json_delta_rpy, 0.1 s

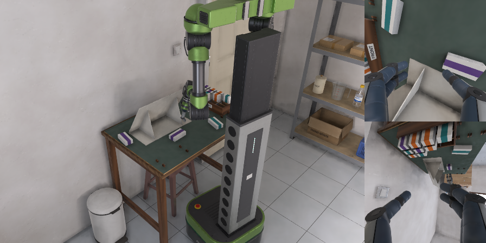R 432 -435 1147, 27 84 -47, -96 19 -22, 57, tips 0 -38 146, 12 37 147, -12 37 147. L 330 96 948, 26 -29 -92, -28 89 -36, 68, tips 0 43 145, 12 -42 147, -12 -42 147. Base. Camera -1218 1221 2168, 68 -48 -55, -57 -82 0

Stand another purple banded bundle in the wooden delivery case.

{"left": {"position": {"x": -3.2, "y": 17.0, "z": -6.6}, "rotation": {"roll": -0.4, "pitch": 2.1, "yaw": 6.4}}}
